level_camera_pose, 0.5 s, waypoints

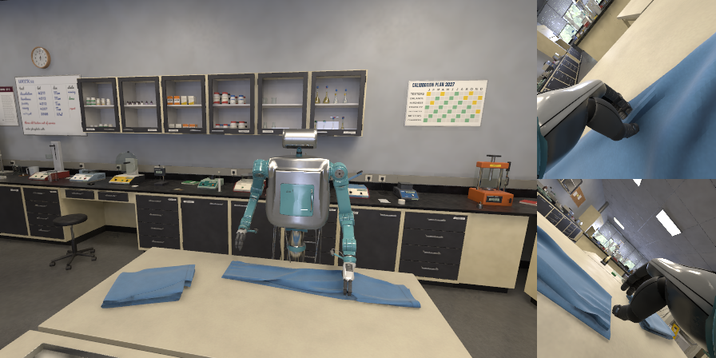R -168 685 1433, -12 76 -63, -13 -65 -75, 32, tips 15 23 124, 21 70 125, 4 70 125. L 393 760 1121, 0 100 0, 18 0 98, 16, tips 15 -29 124, 21 -59 126, 4 -60 126. Base. Camera 778, 0 18 98, 100 -1 0
R458671608488576437487435425032t500500500i500500500m500500500 L598690530500600500518500598016t500500500i500500500m500500500 B500500500

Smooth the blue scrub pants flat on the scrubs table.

R458671608489577437486436424032 L599690532500600499518501598000t500492500i500510499m500509500
